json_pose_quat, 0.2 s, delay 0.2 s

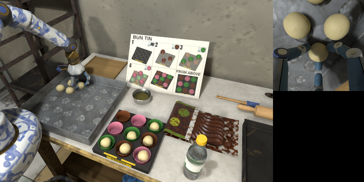R 562 50 27, 0 0 -100, 100 8 0, 42, tips 0 -28 146, 25 14 147, -25 15 147. Base. Camera -77 -647 706, 68 35 -64, 44 -90 -3
{"arm": {"position": [0.562, 0.050, 0.027], "rotation": [0.002, 0.678, 0.735, 0.001], "gripper": 0.042, "thumb": [0.000, -0.028, 0.146], "index": [0.025, 0.014, 0.147], "middle": [-0.025, 0.015, 0.147]}, "base": [0.000, 0.000, 0.000]}

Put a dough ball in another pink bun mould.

{"arm": {"position": [0.562, 0.050, 0.031], "gripper": 0.037, "thumb": [0.000, -0.027, 0.146], "index": [0.022, 0.013, 0.147], "middle": [-0.023, 0.013, 0.146]}}
